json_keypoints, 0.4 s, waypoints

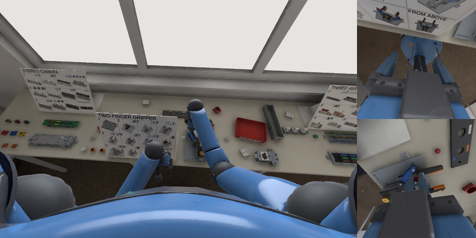R 509 -70 94, 0 -1 -100, 98 -18 0, 14. L 282 98 112, 0 0 -100, -4 -100 0, 94. Base. Camera 98 2 886, 51 1 -86, 2 -100 0
{"right": {"points": [508.8, -69.3, 214.4, 492.3, -67.0, 94.3, 525.7, -73.2, 94.4]}, "left": {"points": [282.5, 98.1, 231.6, 279.9, 40.9, 111.7, 284.9, 154.7, 111.4]}, "base": [0.0, 0.0, 0.000]}

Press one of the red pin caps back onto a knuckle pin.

{"right": {"points": [503.6, -57.4, 199.5, 489.0, -56.5, 79.5, 518.4, -57.9, 79.6]}, "left": {"points": [282.0, 97.4, 231.6, 279.2, 40.3, 111.7, 285.2, 154.0, 111.5]}, "base": [0.1, -0.1, 0.000]}
